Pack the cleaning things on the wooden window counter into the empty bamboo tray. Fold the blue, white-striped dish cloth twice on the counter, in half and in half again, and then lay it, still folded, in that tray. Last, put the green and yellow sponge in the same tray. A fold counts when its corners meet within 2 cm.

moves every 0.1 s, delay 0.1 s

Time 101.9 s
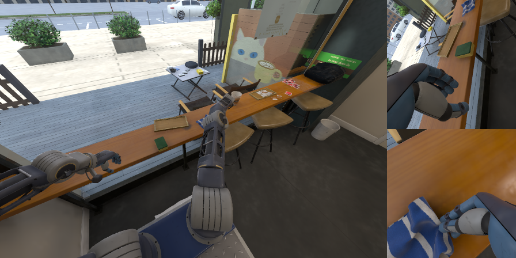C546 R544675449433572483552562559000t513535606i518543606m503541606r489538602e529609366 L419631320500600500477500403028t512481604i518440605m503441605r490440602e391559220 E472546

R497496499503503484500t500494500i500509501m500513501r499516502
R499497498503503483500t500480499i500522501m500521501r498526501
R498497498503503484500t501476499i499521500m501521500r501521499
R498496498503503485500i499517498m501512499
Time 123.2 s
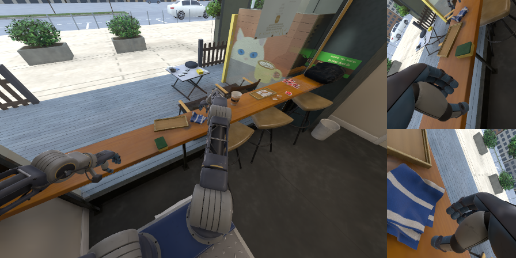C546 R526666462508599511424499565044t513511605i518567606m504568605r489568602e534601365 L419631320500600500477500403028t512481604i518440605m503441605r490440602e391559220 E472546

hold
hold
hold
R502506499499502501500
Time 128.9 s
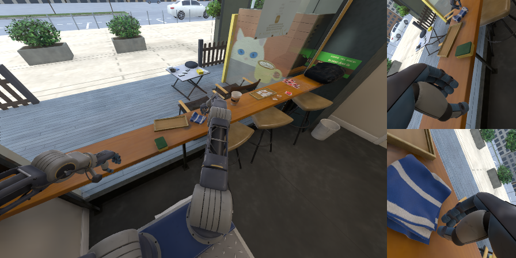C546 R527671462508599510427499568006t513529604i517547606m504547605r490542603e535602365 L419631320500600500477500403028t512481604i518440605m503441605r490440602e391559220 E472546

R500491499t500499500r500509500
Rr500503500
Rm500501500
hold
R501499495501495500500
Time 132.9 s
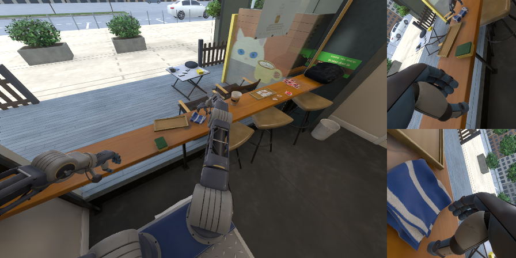C546 R524670462507597522412496547062t513502604i517576606m503577606r490577602e536605365 L419631320500600500477500403028t512481604i518440605m503441605r490440602e391559220 E472546

hold
R500503499
R500508499
R500510499
R500509499
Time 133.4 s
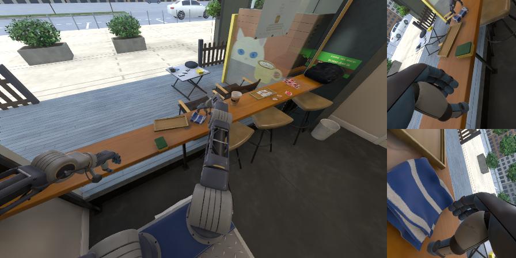C546 R524673463507597522412496547062t513502604i517576606m503577606r490577602e536607365 L419631320500600500477500403028t512481604i518440605m503441605r490440602e391559220 E472546

R501508499
R501508499
hold
R500501499
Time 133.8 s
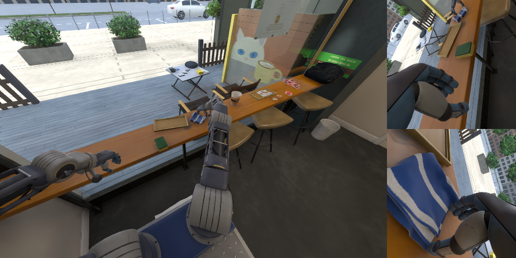C546 R524677463507597522412496547062t513502604i517576606m503577606r490577602e536610365 L419631320500600500477500403028t512481604i518440605m503441605r490440602e391559220 E472546

hold
R500499499
Rt500506500i501495500m500494500r500494500
R502500498i500490500m500489500
R503500498t500506500m500495500r500494500
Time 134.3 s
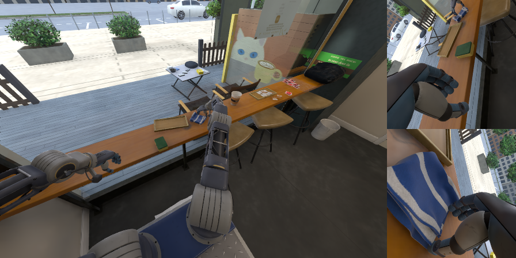C546 R524677462507597522412496547054t512505604i518573606m503571606r490573602e536610365 L419631320500600500477500403028t512481604i518440605m503441605r490440602e391559220 E472546

R503500498t500505500i500496500m500495500r500495500
R503500497t500505500i500497500r500495500
R503500497t500501500i500500499m500499499r500496500
R503500497t500504500i500496499m500498499r500494500
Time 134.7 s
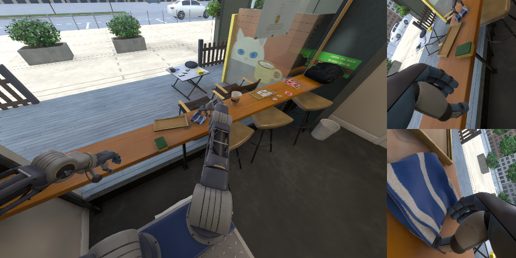C546 R525677462507597522412496547045t512510604i517568605m504567605r490567602e537609365 L419631320500600500477500403028t512481604i518440605m503441605r490440602e391559220 E472546

R503500498t501509499i500494499m500497499r500495500
R503500498t501510499i500493500m500496500r500496500
Rt501509499i500494500m500496500r500496500
Rt500504500m500497500r500496500
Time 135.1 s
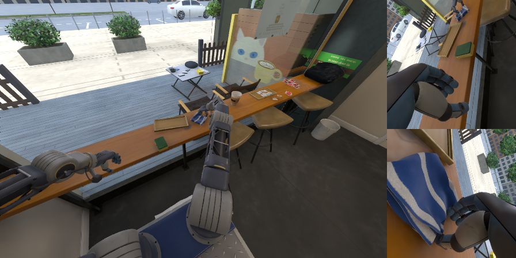C546 R526677462507597522412496547031t513519603i517562605m504563605r490561602e538608365 L419631320500600500477500403028t512481604i518440605m503441605r490440602e391559220 E472546

Rt500500501m500497500r500496500
Rr500496500
hold
Ri501498500m500499500r500497500
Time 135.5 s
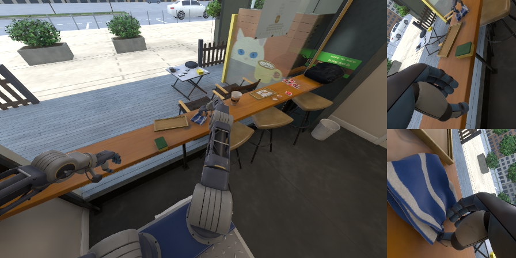C546 R526677462507597522412496547027t513520604i517560605m504560605r490556602e538608365 L419631320500600500477500403028t512481604i518440605m503441605r490440602e391559220 E472546

Rt500498500m500499500
R501497500
R501493500r500499500
R500489500
R500486500
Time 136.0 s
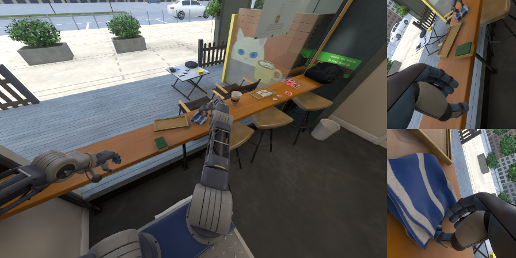C546 R526675462507597522412496547028t513518604i518559605m504559605r490554602e538607365 L419631320500600500477500403028t512481604i518440605m503441605r490440602e391559220 E472546

R501484501t500495500i500507500m500506500r500510500
R501484501t500494501i500507501m500507501
R500490500t500495500
Rm500502500r500505500
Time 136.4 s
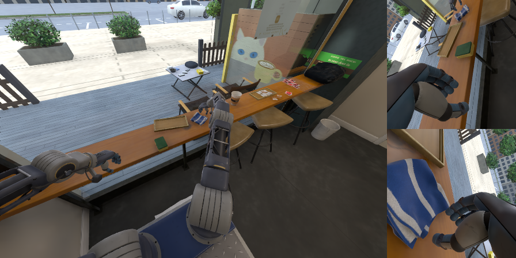C546 R526669462507597522412496547038t513514605i518565605m504565605r490563602e537605365 L419631320500600500477500403028t512481604i518440605m503441605r490440602e391559220 E472546

hold
R501499499500502500500t500507500i500494500m500495500r500495500
R502499497499508501500t500506500r500495500
R504498496498513502500t500505500i500495500m500495500r500495500
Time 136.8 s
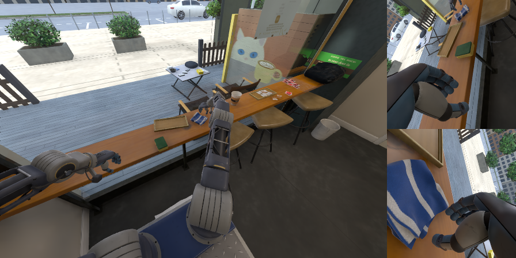C546 R526669462507598521414496552032t513517604i518561606m504562605r490561602e538602364 L419631320500600500477500403028t512481604i518440605m503441605r490440602e391559220 E472546

R505498495498515502500t500503500m500499500
R505499495498516502500t500499500m500499500
R505498495497516502500t500502500i500498500m500499500
R505498495497516502500t500501500i500499500
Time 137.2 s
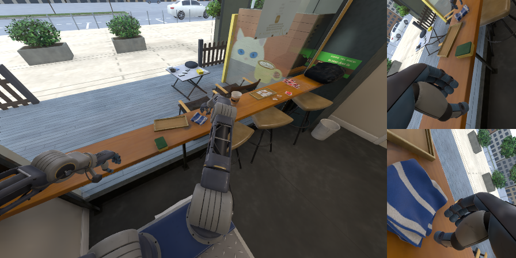C546 R528669461508598516427495568029t513519604i518560606m504561605r490560602e538595363 L419631320500600500477500403028t512481604i518440605m503441605r490440602e391559220 E472546

R505499495498516502500t500501500m500499500
R505499496498516502500
R504499496498515502500
R503500497498515502500
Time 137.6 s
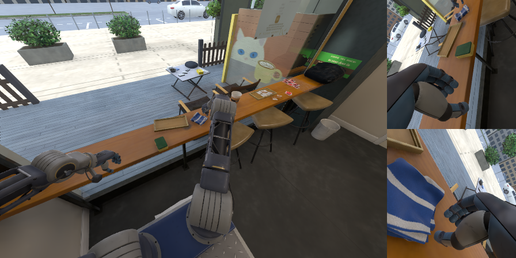C546 R530669459508599510447496585027t513520604i518559606m504559605r490559602e535587361 L419631320500600500477500403028t512481604i518440605m503441605r490440602e391559220 E472546

R502502497497516502500
R502504498498514501500
R501502499499508501500
hold
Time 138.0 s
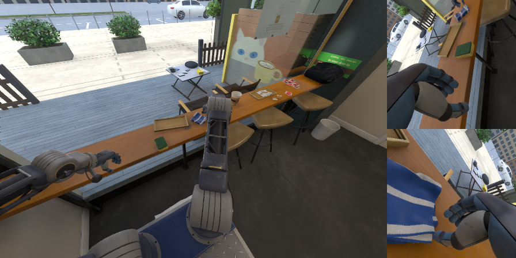C546 R531671458507600505465497593027t513520604i518559606m504559605r490559602e531586361 L419631320500600500477500403028t512481604i518440605m503441605r490440602e391559220 E472546

hold
R501500499500492500500t500502500i500498500m500498500r500498500
R502501500500485501500t500503499i500497499m500499499
R503503500500484502500t500507499i499494499m500498500
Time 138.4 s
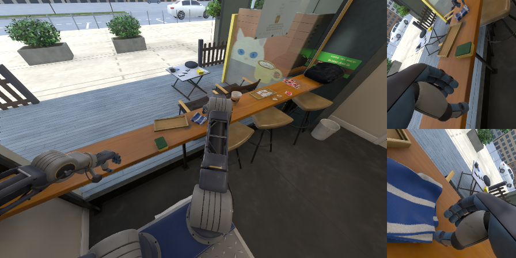C546 R531671458506600506458498591025t513520604i518558606m504558605r490558602e532587362 L419631320500600500477500403028t512481604i518440605m503441605r490440602e391559220 E472546

R501503500501485502500t500501500i500499500m500499500
R501506499501491501500t500504500i500498500m500498500
R500510498t500497501i500503500m500499500
R500510498
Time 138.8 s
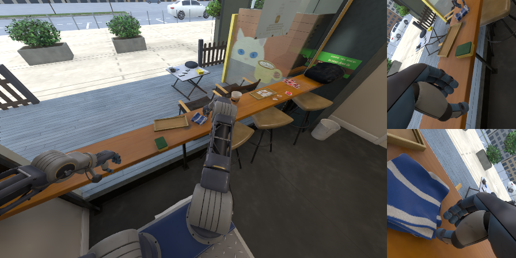C546 R532674458504600507443496582019t513524604i518555605m504557605r490558602e538594362 L419631320500600500477500403028t512481604i518440605m503441605r490440602e391559220 E472546

R500509498500500500500
R500505498t500499500
hold
hold
Rt500505500i500496500m500495500r500496500
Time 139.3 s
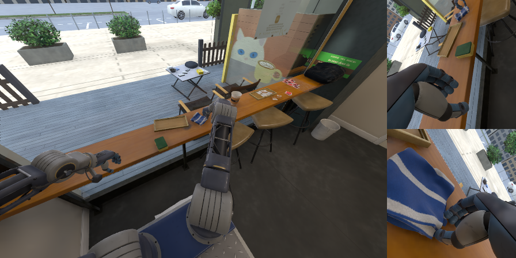C546 R532677458504600507443496582022t513522604i517557605m504557605r490558602e539595363 L419631320500600500477500403028t512481604i518440605m503441605r490440602e391559220 E472546

R501501498
R502501497i500496500r500496500
R502500496i500499500m500499500r500494500
R502500496t501506498i500497499m500498499r500494500
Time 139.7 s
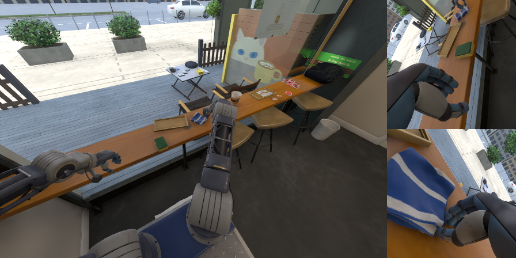C546 R532677457504600507443496582013t512527604i517553605m504552605r490552602e539595362 L419631320500600500477500403028t512481604i518440605m503441605r490440602e391559220 E472546

R502501496t501509497i500495499m500497499
R502500497
R501500498
R501500499t500502500r500499500
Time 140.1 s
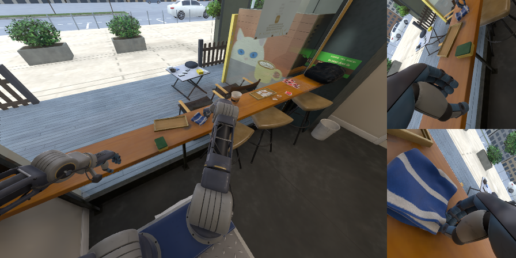C546 R533677456504600507443496582001t513535602i517549604m504549604r490548602e540594362 L419631320500600500477500403028t512481604i518440605m503441605r490440602e391559220 E472546

Rt500500501
Rt500499501r500498500
Rt500497501i500501500
Rm500500501
hold
Rt500503499i500498500m500498500
Rt500504499i500497500
hold
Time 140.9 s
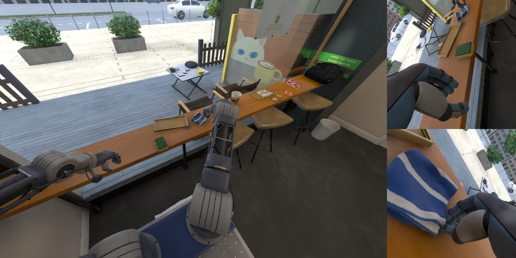C546 R533677456504600507443496582000t513535602i518548604m504548605r490546602e540594362 L419631320500600500477500403028t512481604i518440605m503441605r490440602e391559220 E472546

Rt500503499i500497499m500499499r500499500
Rt500503499m500499499r500498500
hold
Rm500499500
R501497499
R502494500
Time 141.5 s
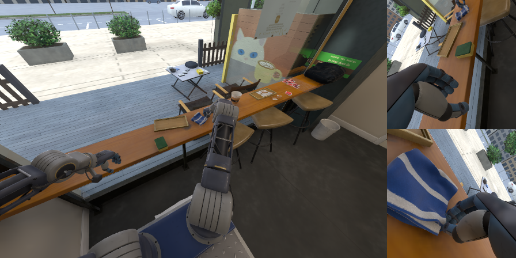C546 R533677456504600507443496582000t513537602i518547604m504546604r490544602e540594362 L419631320500600500477500403028t512481604i518440605m503441605r490440602e391559220 E472546

R502492501
R501491501
R501490501
R502491500
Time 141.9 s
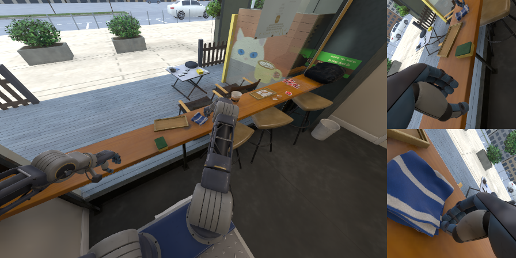C546 R533674457504600507443496582000t513538602i518547604m504546604r490544602e540593362 L419631320500600500477500403028t512481604i518440605m503441605r490440602e391559220 E472546

R501494500t500497503i500500502m500498502r500496500
Rr500498500
R500499499t500499502i500497501m500497501
Ri500495500m500499500
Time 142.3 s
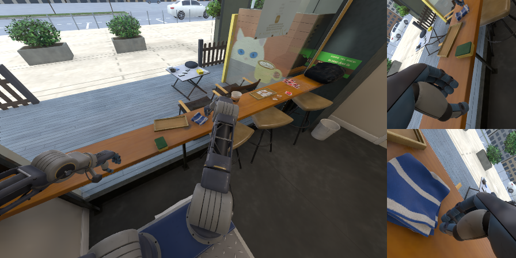C546 R534673457504600507443496582000t513535604i518547606m504544606r490541602e540592362 L419631320500600500477500403028t512481604i518440605m503441605r490440602e391559220 E472546

Rt500503499i500497499m500498499
R501496497503498504500t500500499i500501499m500501499r499503501
R501493493507496508500t500492500i500503499m499509500r500507500
R503491491510495511500t500485500i500514500m500512500r500517501
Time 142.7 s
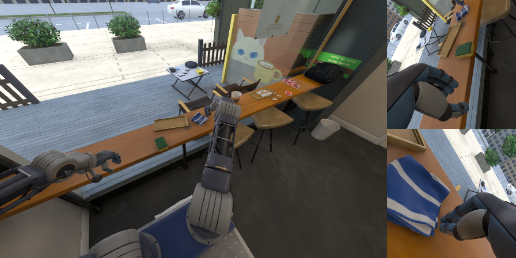C546 R534671456498599512441489580000t512533604i518544606m504545605r489545602e545591360 L419631320500600500477500403028t512481604i518440605m503441605r490440602e391559220 E472546

R501491491511494512500t500485500i500515500m500515500r500513500
R502493490511493512500i500513500
R502496490511494512500r500506499
R502499490511494512500
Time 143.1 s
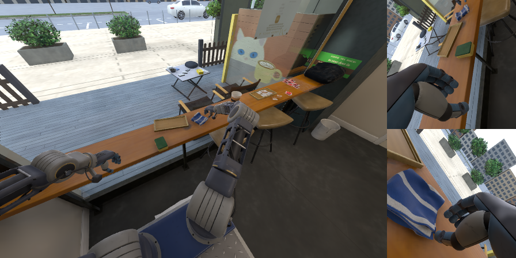C546 R534669453482595525438469572027t512519604i518559606m504559605r489557602e557592355 L419631320500600500477500403028t512481604i518440605m503441605r490440602e391559220 E472546

R502502490511494512500r500503500
R502503491511494512500
R502504492510494511500
R501507494507496508500
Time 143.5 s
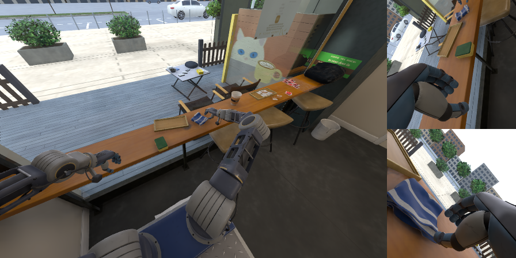C546 R534670450461584538440446559030t512518604i518560606m504560605r490561602e573606348 L419631320500600500477500403028t512481604i518440605m503441605r490440602e391559220 E472546

R501511496
R500508498
R500503498
hold
